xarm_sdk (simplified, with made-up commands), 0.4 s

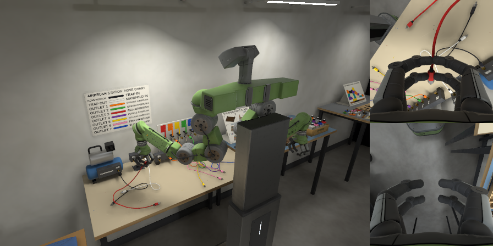R 16 -510 195, 0 0 -100, 100 -8 0, 25, tips 18 -21 131, 18 21 130, -18 21 131, -18 -21 131. L 382 441 217, 0 0 -100, 70 72 0, 0, tips 19 8 130, 18 -4 130, -18 -12 129, -18 12 129. Base. Camera -761 756 982, 81 -43 -39, -48 -88 -3
right.set_servo_cartesian([15.9, -510.2, 195.4, -179.9, 0.0, 85.6])
right.set_gripper_position(170)
right.move_thumb(18.3, -20.6, 130.7)
right.move_index(18.4, 20.7, 130.4)
right.move_middle(-18.4, 20.9, 130.8)
right.move_ring(-18.4, -20.7, 130.7)
left.set_servo_cartesian([381.8, 441.3, 216.8, -180.0, -0.4, 135.7])
left.set_gripper_position(0)
left.move_thumb(19.0, 7.6, 130.4)
left.move_index(18.4, -3.8, 129.7)
left.move_middle(-18.4, -11.9, 129.4)
left.move_ring(-18.4, 12.2, 129.4)
base.move(0.0, 0.0, 0.0)

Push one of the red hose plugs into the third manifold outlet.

right.set_servo_cartesian([16.1, -510.6, 195.2, -180.0, -0.1, 85.6])
right.set_gripper_position(169)
right.move_thumb(18.4, -20.9, 130.5)
right.move_index(18.4, 21.4, 130.3)
right.move_middle(-18.4, 20.9, 130.9)
right.move_ring(-18.4, -21.3, 130.3)
left.set_servo_cartesian([430.5, 348.9, 212.9, -179.8, -0.2, 146.9])
left.move_thumb(18.7, -9.7, 117.0)
left.move_index(18.4, 20.9, 109.2)
left.move_middle(-18.4, 12.1, 112.2)
left.move_ring(-18.4, -12.7, 111.9)
